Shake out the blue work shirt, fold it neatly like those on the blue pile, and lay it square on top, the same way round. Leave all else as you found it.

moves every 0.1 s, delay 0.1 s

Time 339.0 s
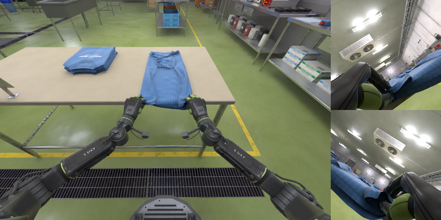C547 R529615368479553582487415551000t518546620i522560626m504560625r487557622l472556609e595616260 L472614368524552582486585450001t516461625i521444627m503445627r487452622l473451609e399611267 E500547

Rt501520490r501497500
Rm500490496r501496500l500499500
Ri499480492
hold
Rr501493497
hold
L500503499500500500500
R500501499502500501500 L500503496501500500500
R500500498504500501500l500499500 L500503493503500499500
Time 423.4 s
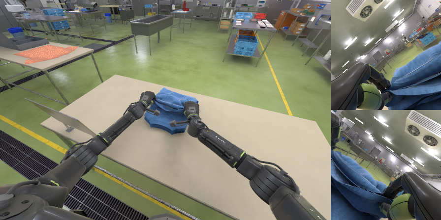C543 R533631387503577564504436576003t517541623i521560626m505558626r487551622l472553609e577603276 L481631410518577562478564427000t516458623i523444627m505443627r488451622l472450609e424609300 E514543

R504486505 L503486505
R505478508 L505478508
R506473510 L506472510
R506470510 L506469511
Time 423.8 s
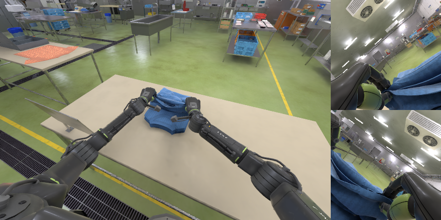C544 R534624390503577564504436576003t517541623i521560626m505558626r487551622l472553609e578600278 L483624413518577562478564427000t516458623i523444627m505443627r488451622l472450609e425606302 E514543

R506470509 L505469510
R505469509e503480511 L505469509
R505469509 L505469508
R505469508 L505469508
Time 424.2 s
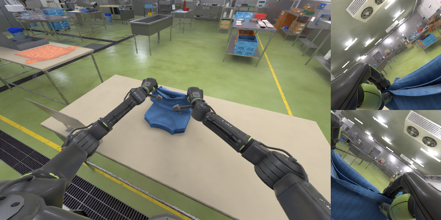C544 R536611395503576564503436576003t517541623i521560626m505558626r487551622l472553609e580593282 L485611418518577562478564426000t516458623i523444627m505443627r488451622l472450609e426599309 E514543

R505469507 L504468508
R505468507 L505468507
R505468506 L505468506e504480512
R504468505 L504467504
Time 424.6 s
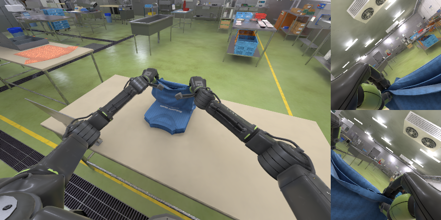C544 R538598399503577564504436576003t517541623i521560626m505558626r487551622l472553609e580585285 L487598422518577561478564426000t516458623i523444627m505443627r488451622l472450609e427592314 E514543

R503468503e500479508 L502468503
R501467502e500479507 L502467502
R502468501e500481506 L502467501
R502468500 L501468500
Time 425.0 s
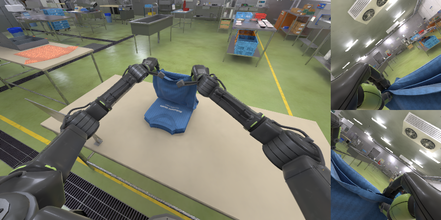C544 R539585401503577564504436576003t517541623i521560626m505558626r487551622l472553609e581576288 L487584424518577562478564426000t516458623i523444627m505443627r488451622l472450609e428583318 E514543

R502467499 L501467500
R501467499 L501467499
R500467498 L501467498
R500467498 L501467498
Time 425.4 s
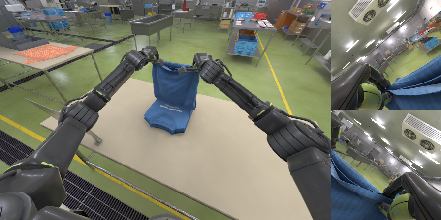C544 R539571401503576564503436576003t517541623i521560626m505558626r487551622l472553609e581569290 L488571425518577561478564426000t516458623i523444627m505443627r488451622l472450609e429576320 E514543

R501467497 L501467497
R501467496e498479503 L500467496
R500469496e497479503 L499468496
R500474496 L500473496m500512494
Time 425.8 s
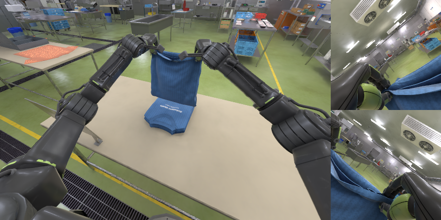C544 R539557401503576564503436576003t517541623i521560626m505558626r487551622l472553609e581561291 L488557424518577562478564426000t516458623i523444627m505443627r488451622l472450609e430569322 E514543

R500482496 L500482496
R501489497 L500489497
Lr500501500
hold
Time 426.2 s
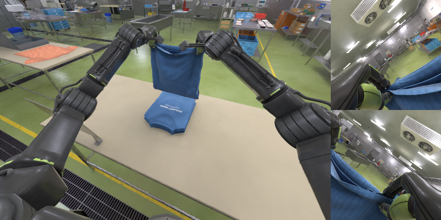C544 R539551400503577564503436576003t517541623i521560626m505558626r487551622l472553609e580556292 L487550424518577561478564426000t516458623i523444627m504443627r488451622l472450609e431565323 E514543

hold
hold
hold
L502498497
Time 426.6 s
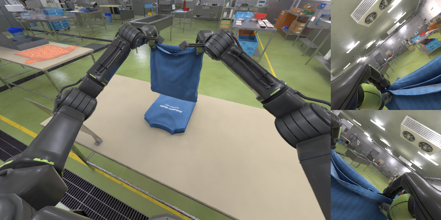C544 R539551400503576564503436576003t517541623i521560626m505558626r487551622l472553609e580556292 L487550424518577562478564426000t516458623i523444627m504443627r488452622l472450609e431565323 E514543

hold
hold
hold
hold
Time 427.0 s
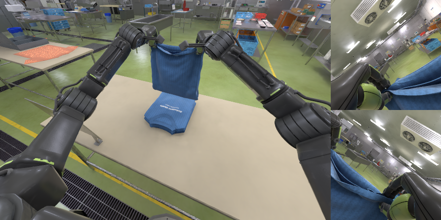C544 R539551400503576564503436576003t517541623i521560626m505558626r487551622l472553609e580556292 L487550424518577562478564426000t516458623i523444627m504443627r488452622l472450609e431565323 E514543

hold
hold
hold
hold
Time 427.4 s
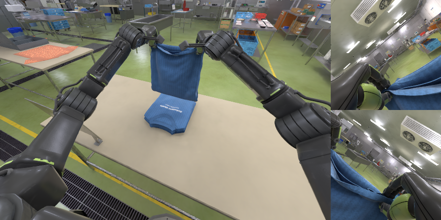C544 R539551400503576564503436576003t517541623i521560626m505558626r487551622l472553609e580556292 L487550424518577562478564426000t516458623i523444627m504443627r488452622l472450609e431565323 E514543

hold
hold
hold
hold
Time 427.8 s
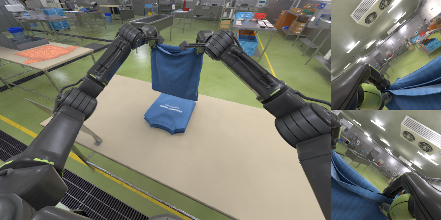C544 R539551400503576564503436576003t517541623i521560626m505558626r487551622l472553609e580556292 L487550424518577562478564426000t516458623i523444627m504443627r488452622l472450609e431565323 E514543

hold
hold
hold
hold
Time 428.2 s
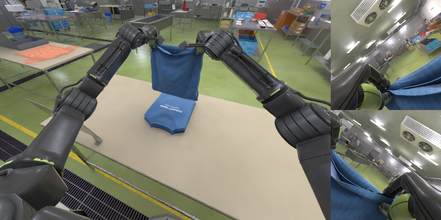C544 R539551400503576564503436576003t517541623i521560626m505558626r487551622l472553609e580556292 L487550424518577562478564426000t516458623i523444627m504443627r488452622l472450609e431565323 E514543

hold
hold
hold
hold
hold
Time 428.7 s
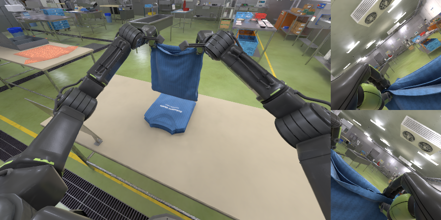C544 R539551400503576564503436576003t517541623i521560626m505558626r487551622l472553609e580556292 L487550424518577562478564426000t516458623i523444627m504443627r488452622l472450609e431565323 E514543

hold
hold
hold
R493498480498500500500 L493498481499500500500e485500497
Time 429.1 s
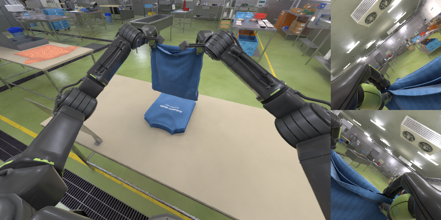C544 R539551400503576564503436576003t517541623i521560626m505558626r487551622l472553609e580556292 L487550424518577562478564426000t516458623i523444627m504443627r488452622l472450609e431565323 E514543

R485498463496500500500 L485497463496500501500
R482497456495500500500 L480497456495500502500
R485498463495500500500 L485498463495500501500
R503500503503500500500e500501500 L503500503503500499500
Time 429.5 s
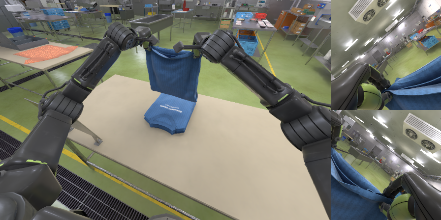C544 R532550386503580560503440580003t517541623i521560626m505558626r487551622l472553609e584557291 L481550410517580558477560424000t516458623i523444627m504443627r488452622l472450609e421566320 E514543

R522501545512500500500e493507502 L522501545512500497500
R531503563516500500500e485509505 L531504562515500496500
R527503554515500500500e483506505 L527503553514500496500
R505500506504500500500 L505499506503500499500
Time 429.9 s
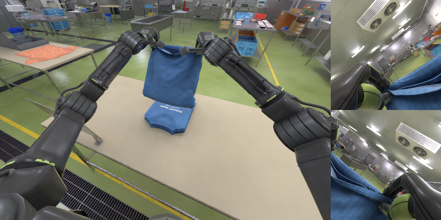C544 R541551405503569572503428569003t517541623i521560626m505559627r487551622l472553609e581559291 L489551428520569569480572434000t516458623i523444627m504443627r488452622l472450609e430567323 E514543

R482495458492500500500 L482494458492500502500
R471492433485500500500 L469491434486500504500
R473494439485500500500e507488498 L472495439486500504500
R496499490497500500500 L497500489498500501500
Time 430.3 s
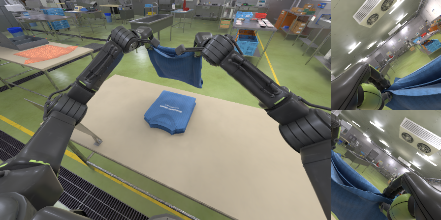C544 R533550388502577563504436577003t517541623i521560626m505558626r487551622l472553609e584559291 L482550412518577561478564426000t516458623i523444627m504443627r488452622l472450609e423568321 E514543

R522503544511500500500 L522504543510500498500e530501510
R533507565516500500500 L533505564515500496500
R531504561516500500500 L530502560516500496500
R519499538512500500500 L519500537512500497500
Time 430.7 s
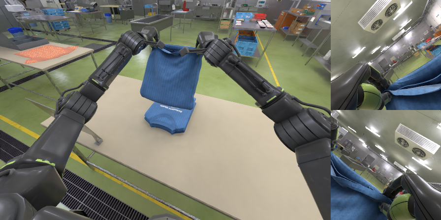C544 R541551405503568573503426568003t517541623i521561626m505559627r487551622l472553609e581559291 L490551428521568570481573435000t516458623i523444627m504443627r488452622l472450609e430568322 E514543

R506497511507500499500 L506496510
hold
hold
hold
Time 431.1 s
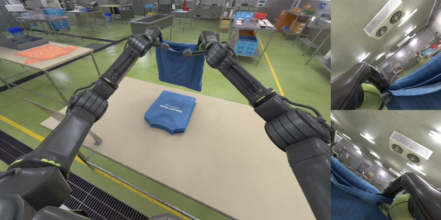C544 R544550412504561579503421561003t517541623i521560626m505559627r487551622l472553609e577561293 L493550435522562576483579441000t516458623i523444627m504443627r488452622l472450609e439567324 E514543

hold
L502500501
R502499499 L502499500
R502499498 L502499499
